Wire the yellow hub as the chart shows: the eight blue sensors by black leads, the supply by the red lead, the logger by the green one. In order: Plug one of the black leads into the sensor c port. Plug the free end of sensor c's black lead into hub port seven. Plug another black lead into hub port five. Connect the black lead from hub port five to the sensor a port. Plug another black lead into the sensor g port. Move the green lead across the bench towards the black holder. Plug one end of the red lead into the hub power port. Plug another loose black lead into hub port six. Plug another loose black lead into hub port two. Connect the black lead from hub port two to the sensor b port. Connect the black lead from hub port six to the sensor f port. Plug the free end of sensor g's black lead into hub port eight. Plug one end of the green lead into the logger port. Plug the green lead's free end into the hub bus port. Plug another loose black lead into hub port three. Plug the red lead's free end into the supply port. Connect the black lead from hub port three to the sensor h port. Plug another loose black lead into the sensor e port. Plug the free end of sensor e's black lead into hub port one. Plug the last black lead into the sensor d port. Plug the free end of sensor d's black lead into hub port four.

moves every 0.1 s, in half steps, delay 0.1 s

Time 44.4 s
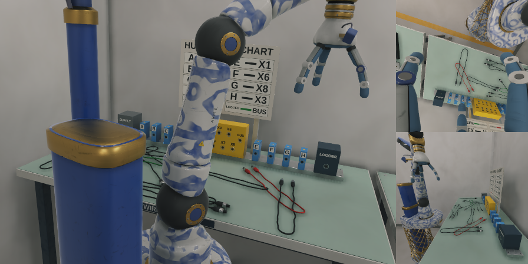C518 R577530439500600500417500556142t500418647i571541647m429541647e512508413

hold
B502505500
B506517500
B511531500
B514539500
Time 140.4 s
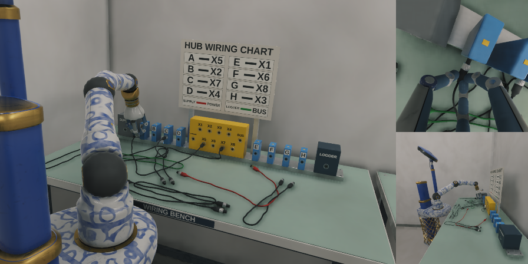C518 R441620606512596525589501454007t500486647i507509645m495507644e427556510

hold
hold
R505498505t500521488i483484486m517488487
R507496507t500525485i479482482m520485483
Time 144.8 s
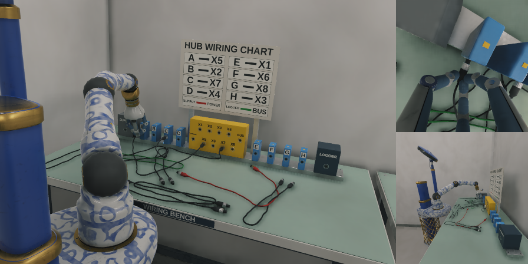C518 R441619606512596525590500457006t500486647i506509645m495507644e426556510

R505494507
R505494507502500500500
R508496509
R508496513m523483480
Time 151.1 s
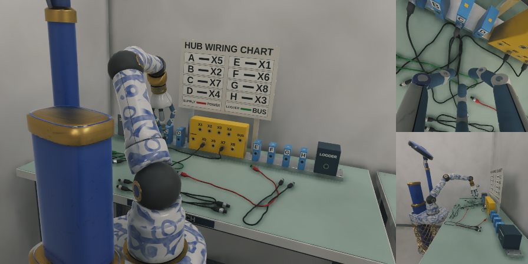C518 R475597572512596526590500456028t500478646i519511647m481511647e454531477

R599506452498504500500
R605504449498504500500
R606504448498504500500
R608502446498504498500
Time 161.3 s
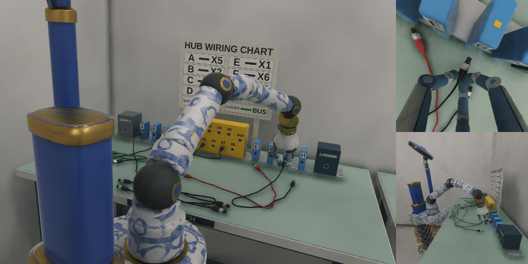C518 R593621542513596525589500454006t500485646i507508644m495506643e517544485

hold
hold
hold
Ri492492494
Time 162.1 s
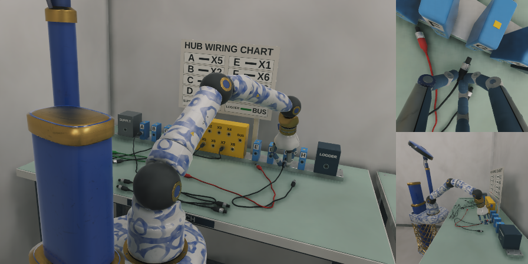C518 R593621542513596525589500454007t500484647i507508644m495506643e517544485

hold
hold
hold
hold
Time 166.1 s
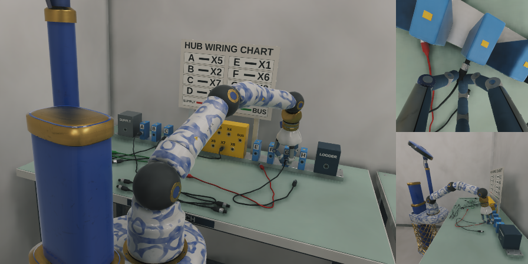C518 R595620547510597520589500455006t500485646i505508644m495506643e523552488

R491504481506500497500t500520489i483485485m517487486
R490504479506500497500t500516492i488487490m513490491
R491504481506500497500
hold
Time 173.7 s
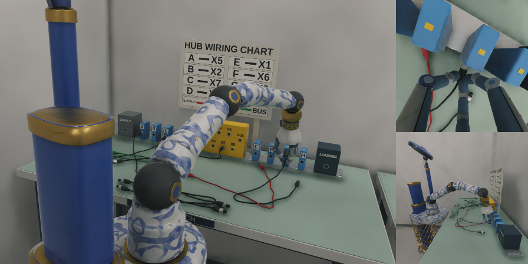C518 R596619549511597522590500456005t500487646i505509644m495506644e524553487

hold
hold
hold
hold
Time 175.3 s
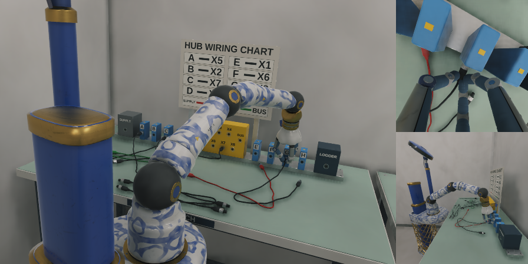C518 R596619549511597522590500456005t500487646i505509644m495506644e524553487

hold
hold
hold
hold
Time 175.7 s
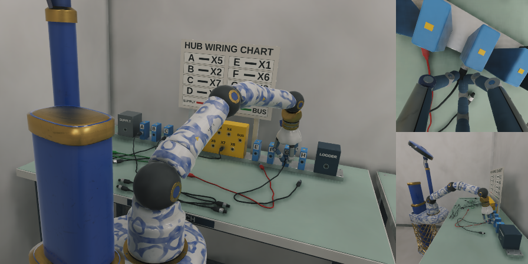C518 R596619549511597522590500456005t500487646i505509644m495506644e524553487

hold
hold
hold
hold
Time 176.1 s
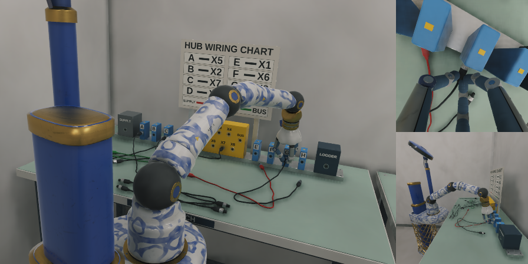C518 R596619549511597522590500456005t500487646i505509644m495506644e524553487

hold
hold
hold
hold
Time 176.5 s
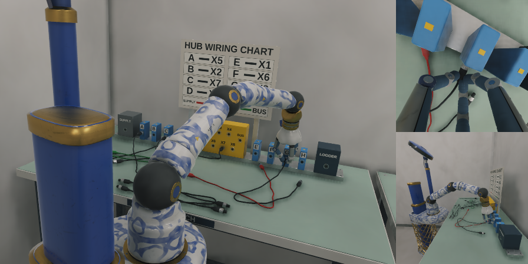C518 R596619549511597522590500456005t500487646i505509644m495506644e524553487

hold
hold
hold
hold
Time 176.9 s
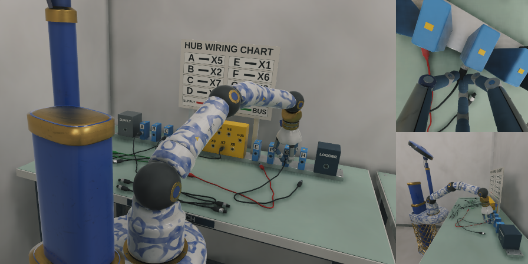C518 R596619549511597522590500456005t500487646i505509644m495506644e524553487

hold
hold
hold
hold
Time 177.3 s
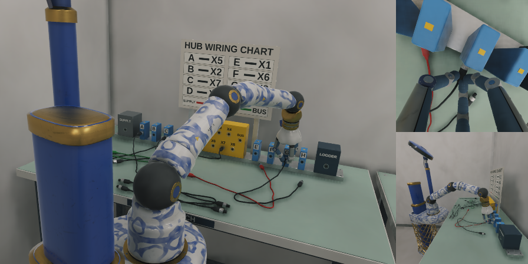C518 R596619549511597522590500456005t500487646i505509644m495506644e524553487

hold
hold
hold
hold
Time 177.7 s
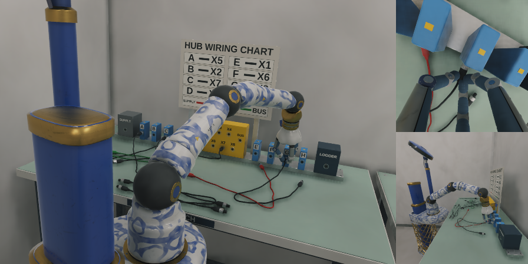C518 R596619549511597522590500456005t500487646i505509644m495506644e524553487

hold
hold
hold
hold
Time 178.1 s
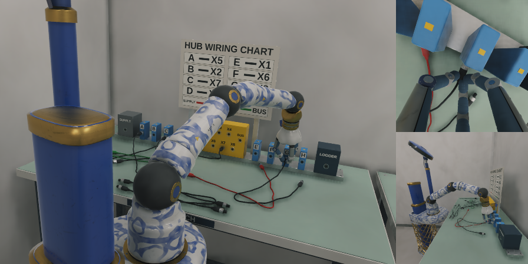C518 R596619549511597522590500456005t500487646i505509644m495506644e524553487

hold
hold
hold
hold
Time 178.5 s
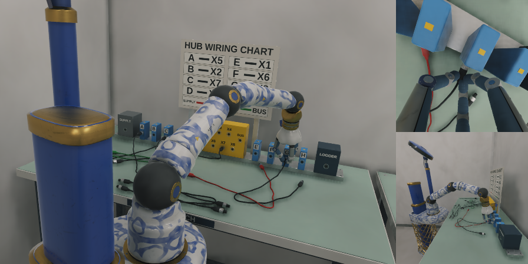C518 R596619549511597522590500456005t500487646i505509644m495506644e524553487

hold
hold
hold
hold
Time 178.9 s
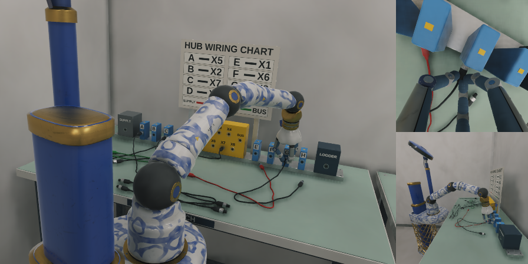C518 R596619549511597522590500456005t500487646i505509644m495506644e524553487

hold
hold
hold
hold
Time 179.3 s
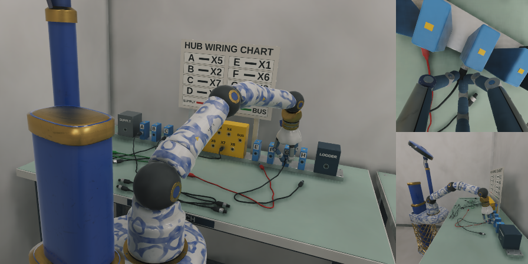C518 R596619549511597522590500456005t500487646i505509644m495506644e524553487

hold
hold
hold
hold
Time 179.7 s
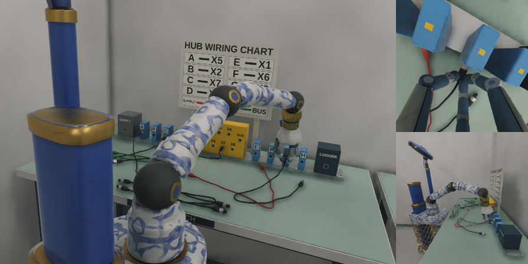C518 R596619549511597522590500456005t500487646i505509644m495506644e524553487

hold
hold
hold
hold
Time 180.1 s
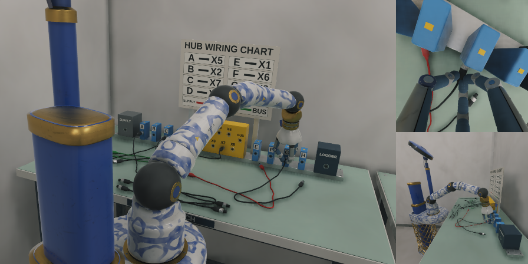C518 R596619549511597522590500456005t500487646i505509644m495506644e524553487

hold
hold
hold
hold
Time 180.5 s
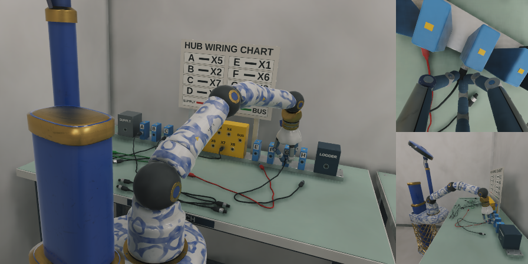C518 R596619549511597522590500456005t500487646i505509644m495506644e524553487

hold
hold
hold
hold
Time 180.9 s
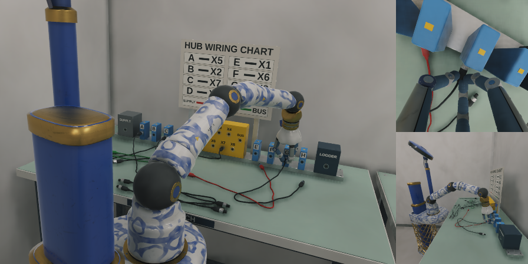C518 R596619549511597522590500456005t500487646i505509644m495506644e524553487

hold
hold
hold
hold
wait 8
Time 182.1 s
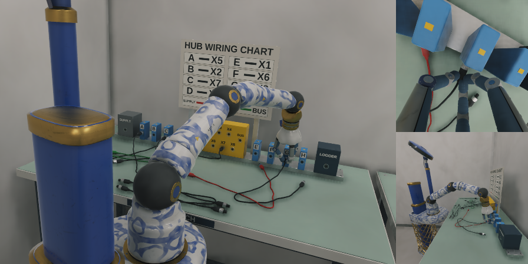C518 R596619549511597522590500456005t500487646i505509644m495506644e524553487

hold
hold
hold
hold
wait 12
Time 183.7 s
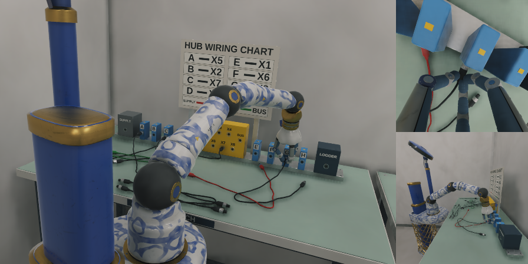C518 R596619549511597522590500456005t500487646i505509644m495506644e524553487

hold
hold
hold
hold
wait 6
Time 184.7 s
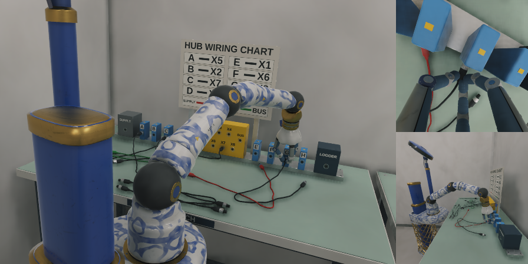C518 R596619549511597522590500456005t500487646i505509644m495506644e524553487

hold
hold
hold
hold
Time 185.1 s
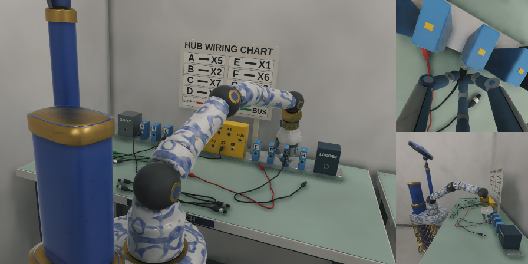C518 R596619549511597522590500456005t500487646i505509644m495506644e524553487

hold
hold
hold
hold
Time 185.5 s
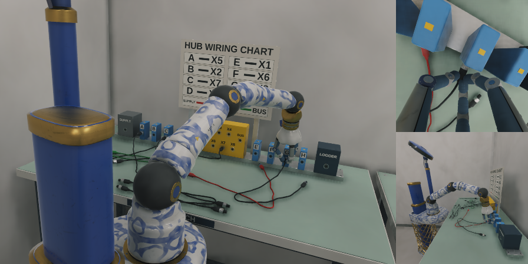C518 R596619549511597522590500456005t500487646i505509644m495506644e524553487

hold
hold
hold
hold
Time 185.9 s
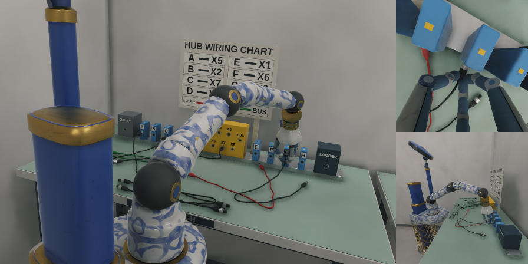C518 R596619549511597522590500456005t500487646i505509644m495506644e524553487

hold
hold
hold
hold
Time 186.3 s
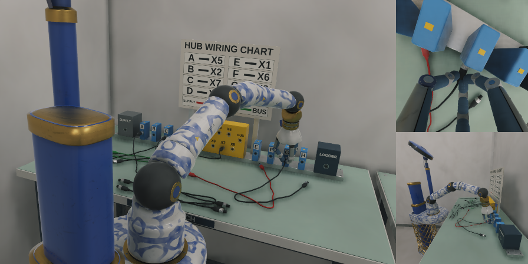C518 R596619549511597522590500456005t500487646i505509644m495506644e524553487

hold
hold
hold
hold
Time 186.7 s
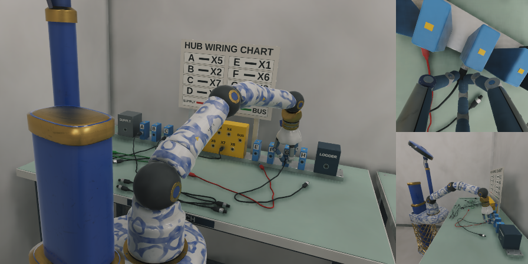C518 R596619549511597522590500456005t500487646i505509644m495506644e524553487

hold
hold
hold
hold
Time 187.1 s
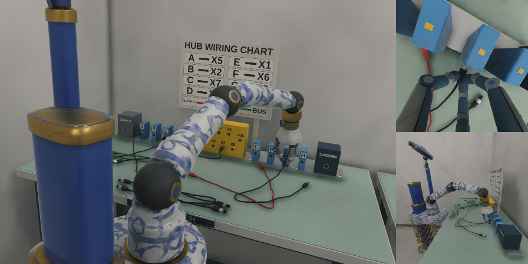C518 R596619549511597522590500456005t500487646i505509644m495506644e524553487

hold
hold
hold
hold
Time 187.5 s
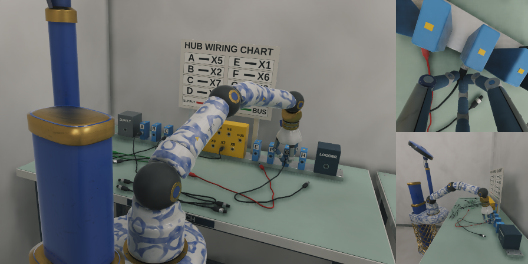C518 R596619549511597522590500456005t500487646i505509644m495506644e524553487

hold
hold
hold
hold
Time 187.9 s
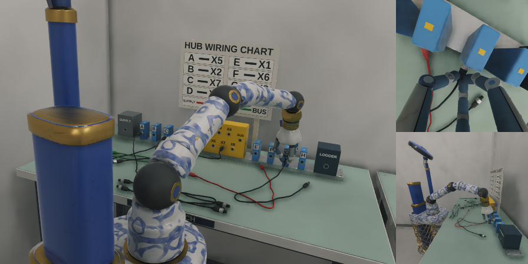C518 R596619549511597522590500456005t500487646i505509644m495506644e524553487

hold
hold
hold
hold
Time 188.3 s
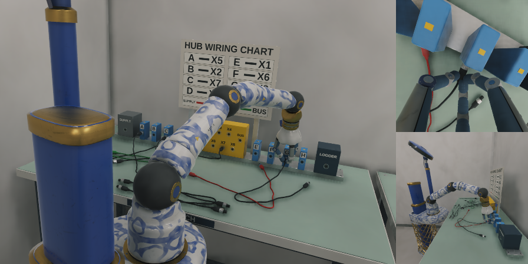C518 R596619549511597522590500456005t500487646i505509644m495506644e524553487

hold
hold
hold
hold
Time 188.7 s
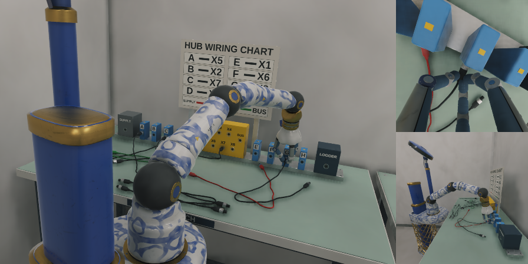C518 R596619549511597522590500456005t500487646i505509644m495506644e524553487

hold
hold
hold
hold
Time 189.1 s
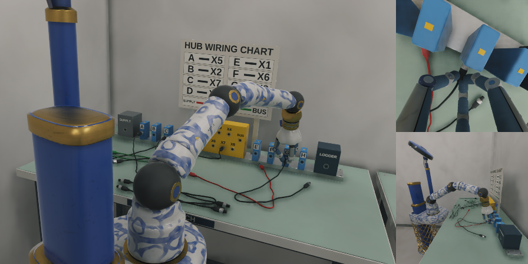C518 R596619549511597522590500456005t500487646i505509644m495506644e524553487

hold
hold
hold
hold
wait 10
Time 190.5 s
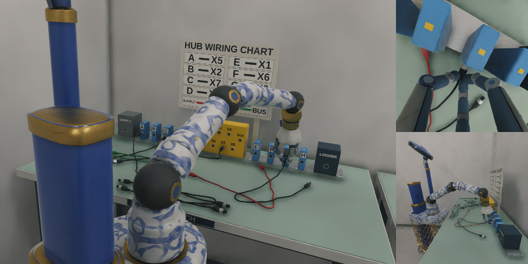C518 R596619549511597522590500456005t500487646i505509644m495506644e524553487

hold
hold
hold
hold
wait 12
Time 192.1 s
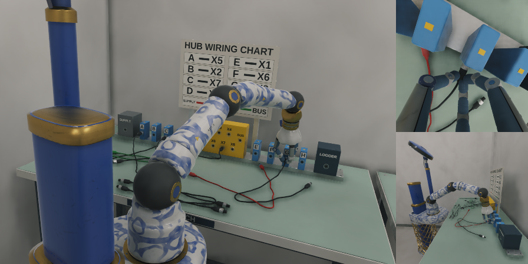C518 R596619549511597522590500456005t500487646i505509644m495506644e524553487

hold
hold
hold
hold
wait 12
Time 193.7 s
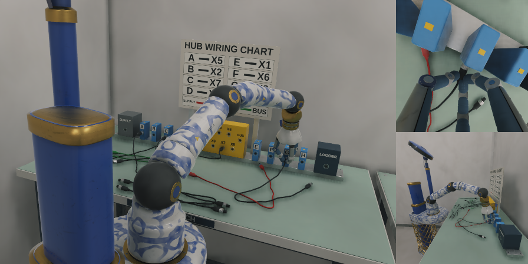C518 R596619549511597522590500456005t500487646i505509644m495506644e524553487

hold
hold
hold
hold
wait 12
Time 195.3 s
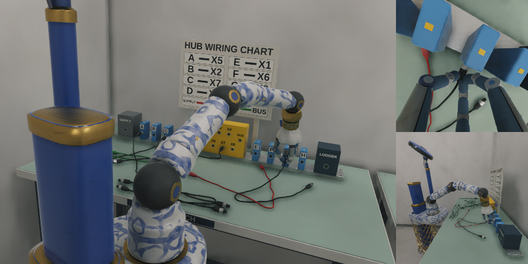C518 R596619549511597522590500456005t500487646i505509644m495506644e524553487

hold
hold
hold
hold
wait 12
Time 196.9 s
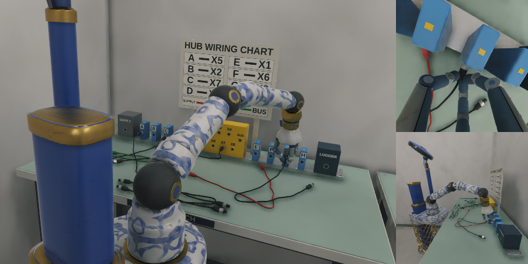C518 R596619549511597522590500456005t500487646i505509644m495506644e524553487

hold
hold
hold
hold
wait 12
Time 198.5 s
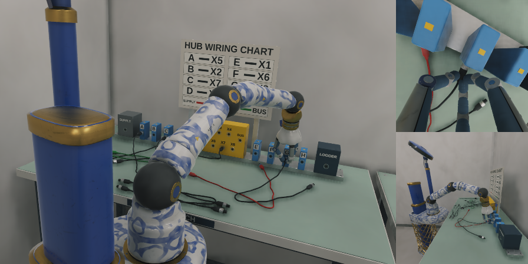C518 R596619549511597522590500456005t500487646i505509644m495506644e524553487

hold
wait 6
R500498498t500522487i479484481m521485482
Rt500512493i490490491m509491491
Rt500498499i506500500m494501500
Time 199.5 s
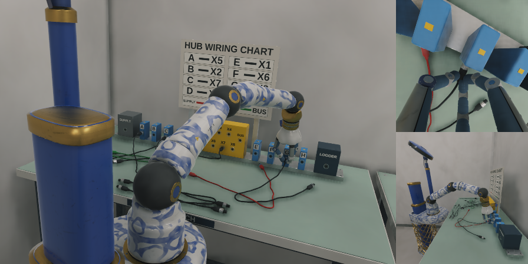C518 R596619549511597522590500456005t500487645i505509644m495506644e524553487

R499496496t500492501i513504502m487505502
R499492494t500491501
R497484492i510502502m490504503
R490470488t500497501i505500501
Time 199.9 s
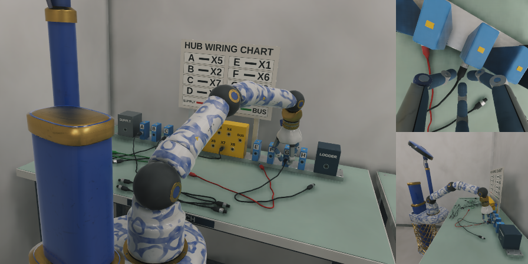C518 R596618548511597522590500456024t500478646i516512646m484510646e524552487

R477456486t500500501
R445444486498498500500t500501500
R412442487494498501500
R387452494492498503500
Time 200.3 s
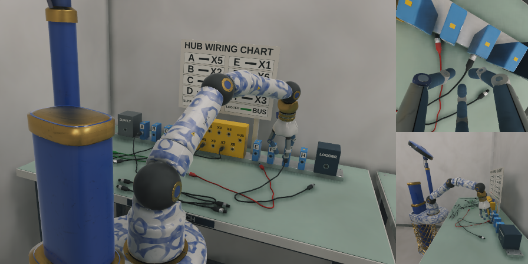C518 R588609545510597522590500457028t500478647i519511646m481511647e518544485

R378468500492496503500e411448490
R373484505491496504500
R372492509491496504500
R374498511491496504500
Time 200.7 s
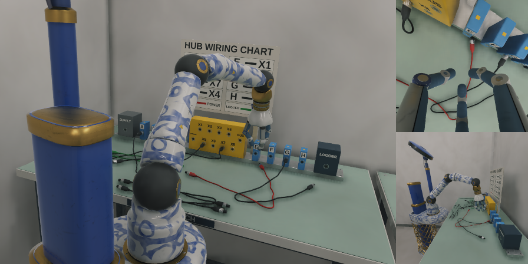C518 R562603545508598517591500459028t500478647i519511646m481511647e499532482

R374502511491496504500
R374506513492496503500
R376510512492496503500
R376514510491496504500
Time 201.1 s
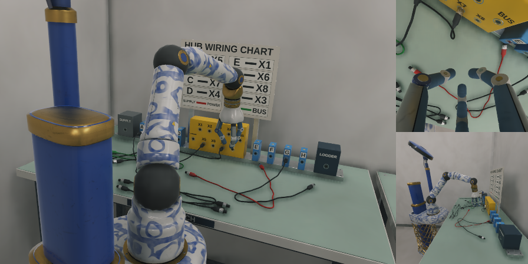C518 R536604547506599513592500461028t500478647i519511646m481511647e485526478

R376518512491496504500
R376526512493496505500
R384534511493498505500
R408540509494498503500e456512506
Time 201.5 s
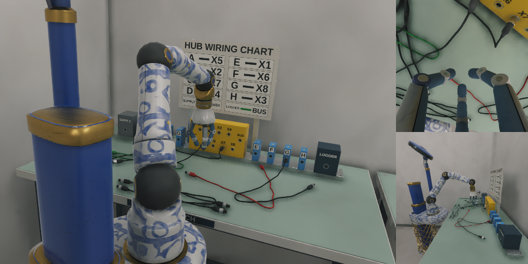C518 R510609550503600507593500464028t500478647i519511646m481511647e474525476

R432544506
R462540503
R484532501
R496516501
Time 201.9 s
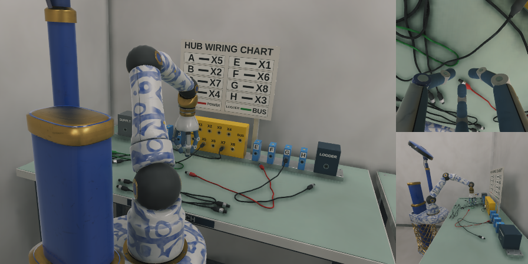C518 R497618551502600505593500464028t500478647i519511646m481511647e467528478

R498506498
hold
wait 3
R502498500
hold
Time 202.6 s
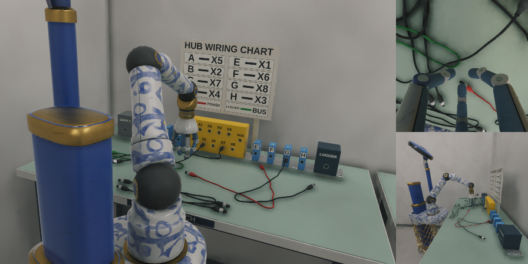C518 R497619551502600505593500464028t500478647i519511646m481511647e466528478

hold
hold
R508502497
R515508493
R523514490
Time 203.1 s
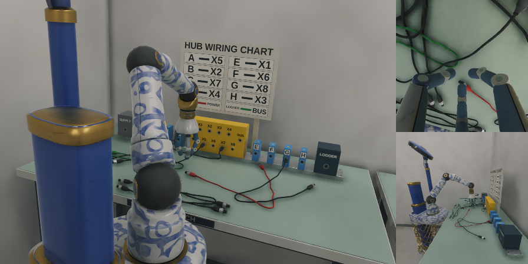C518 R499619550502600506593500464028t500478647i519511646m481511647e467528478

R526520487
R524528488
R519534491
R508536497
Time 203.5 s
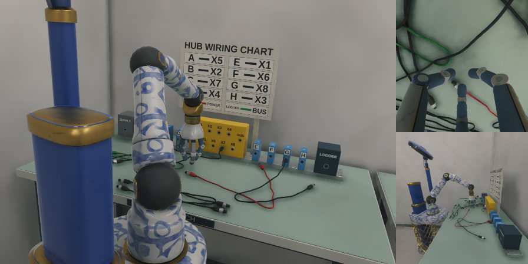C518 R503624548502600506593500464028t500478647i519511646m481511647e469528479

R492534503
R477522510
R470510514
R474502513
